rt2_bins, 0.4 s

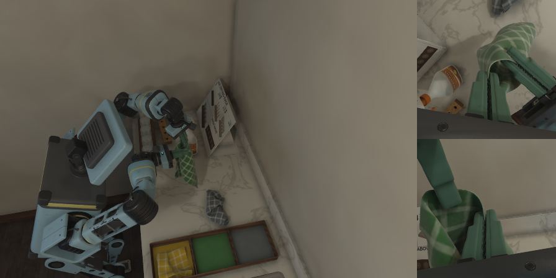R 549 32 337, 99 11 0, 11 -99 0, 2. L 553 66 378, 22 6 -97, -83 -52 -22, 2. Base. Camera 432 -929 1396, 16 68 -71, 98 -22 1

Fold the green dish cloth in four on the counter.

0 128 128 128 128 128 128 242 128 128 128 128 128 128 255 128 128 128
